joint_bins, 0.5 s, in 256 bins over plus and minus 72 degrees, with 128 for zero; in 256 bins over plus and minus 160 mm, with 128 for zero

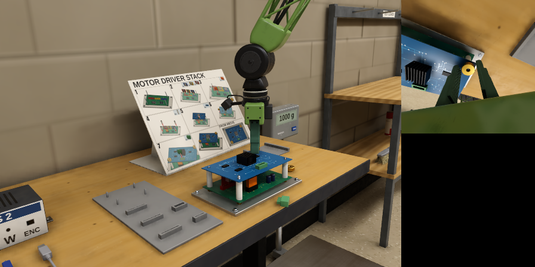R joints 0 47 101 0 31 168, 878 1 869, 0 0 -100, 21 -98 0, 33. Torso joints 662. Base. Camera 649 840 1157, 41 -88 -26, -91 -41 -5

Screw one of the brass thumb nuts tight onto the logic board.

128 128 128 128 129 70 82 128 128 128 128
